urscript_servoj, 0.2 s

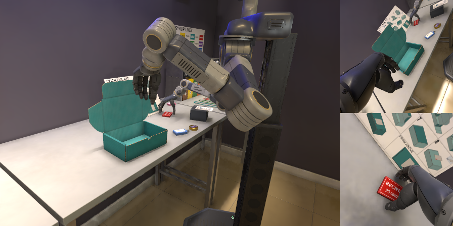R joints 87 7 -60 96 24 -64 -28, 451 -349 907, 4 0 -100, 100 -1 4, 85, tips 15 -3 124, 21 97 125, 4 97 125, -12 97 122, -28 97 106. L joints 93 66 -55 97 -74 103 128, 349 387 1191, 5 -8 -100, -53 84 -9, 29, tips 15 -25 124, 21 -69 126, 4 -69 125, -12 -70 121, -27 -72 109. Torso joints 720. Base. Camera 146 1057 1368, 19 -93 -31, -98 -21 4
servoj([1.5157, 0.1229, -1.0510, 1.6750, 0.4109, -1.1194, -0.4854]) # right
rq_move(30) # right
set_thumb([0.015, -0.003, 0.124]) # right
set_index([0.021, 0.097, 0.125]) # right
set_middle([0.004, 0.097, 0.125]) # right
set_ring([-0.012, 0.097, 0.122]) # right
set_little([-0.028, 0.097, 0.106]) # right
servoj([1.6249, 1.1587, -0.9625, 1.7012, -1.2881, 1.7949, 2.2388]) # left
rq_move(177) # left
set_thumb([0.015, -0.025, 0.124]) # left
set_index([0.021, -0.069, 0.126]) # left
set_middle([0.004, -0.069, 0.125]) # left
set_ring([-0.012, -0.070, 0.121]) # left
set_little([-0.027, -0.072, 0.109]) # left
set_torso([0.720])
set_base([0.000, 0.000, 0.0000])

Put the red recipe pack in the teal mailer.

servoj([1.5179, 0.1107, -1.0475, 1.6518, 0.4101, -1.0948, -0.5051]) # right
rq_move(29) # right
set_index([0.021, 0.096, 0.125]) # right
set_ring([-0.012, 0.096, 0.122]) # right
rq_move(176) # left
set_thumb([0.015, -0.024, 0.124]) # left
set_little([-0.027, -0.073, 0.109]) # left
